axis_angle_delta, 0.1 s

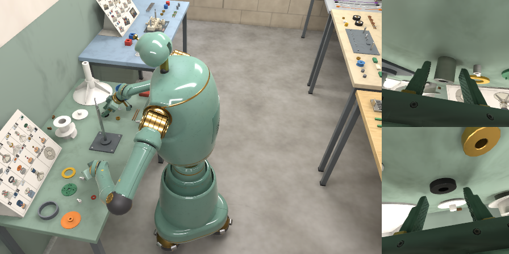R 553 -216 748, 69 15 -71, -21 98 0, 62. L 447 220 743, 54 -44 -71, 63 78 0, 50. Base. Camera -220 1119 1992, 13 -72 -69, -98 -19 0

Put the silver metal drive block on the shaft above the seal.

right position: -0.1 0.0 -0.4; rotation: -0.23 -0.97 0.00 0.1
left position: 0.0 0.0 0.0
base: 0.0 0.0 0.0
